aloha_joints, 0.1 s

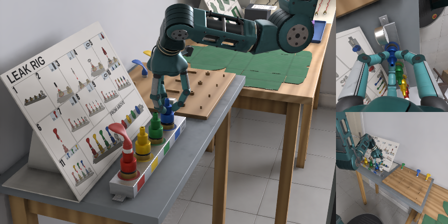R joints -18 1 104 -39 -94 -108, 401 35 77, 0 1 -100, -50 87 1, 16, tips 0 -15 151, 14 8 152, -16 9 152. Torso joints 842. Base. Camera 262 1167 605, 11 -90 -43, -99 -12 0
[-0.320, 0.012, 1.823, -0.677, -1.644, -1.893, 0.11, 0.000, -0.015, 0.151, 0.014, 0.008, 0.152, -0.016, 0.009, 0.152, 0.842, 0.000, 0.000, 0.000]

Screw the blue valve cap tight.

[-0.326, 0.093, 1.730, -0.722, -1.879, -1.604, 0.01, 0.000, 0.004, 0.141, -0.012, -0.006, 0.135, 0.011, -0.006, 0.134, 0.842, 0.000, 0.000, 0.000]
